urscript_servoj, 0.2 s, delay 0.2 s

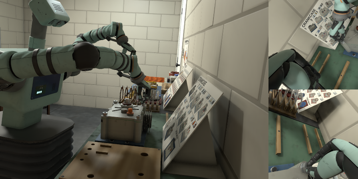R joints 115 18 -85 78 99 -59 56, 496 191 985, 0 0 -100, 62 79 0, 0, tips 10 32 103, 15 41 102, 5 36 58. L joints 86 130 -49 128 139 -78 41, 364 360 1143, 0 0 -100, -98 19 0, 0, tips 18 -37 67, 14 -40 105, 5 -37 62. Torso joints 200. Camera 741 -872 1241, -26 95 -18, 96 28 6
servoj([1.9986, 0.3145, -1.4808, 1.3593, 1.7237, -1.0299, 0.9697]) # right
rq_move(255) # right
set_thumb([0.010, 0.032, 0.103]) # right
set_index([0.015, 0.041, 0.102]) # right
set_middle([0.005, 0.036, 0.058]) # right
servoj([1.5054, 2.2613, -0.8506, 2.2345, 2.4270, -1.3561, 0.7072]) # left
rq_move(255) # left
set_thumb([0.018, -0.037, 0.067]) # left
set_index([0.014, -0.040, 0.105]) # left
set_middle([0.005, -0.037, 0.062]) # left
set_torso([0.200])

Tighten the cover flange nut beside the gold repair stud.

servoj([1.9984, 0.3149, -1.4804, 1.3604, 1.7220, -1.0283, 0.9704]) # right
rq_move(204) # right
set_thumb([0.012, 0.021, 0.105]) # right
set_index([0.012, 0.065, 0.105]) # right
set_middle([0.005, 0.036, 0.063]) # right
servoj([1.5056, 2.2617, -0.8497, 2.2360, 2.4270, -1.3564, 0.7087]) # left
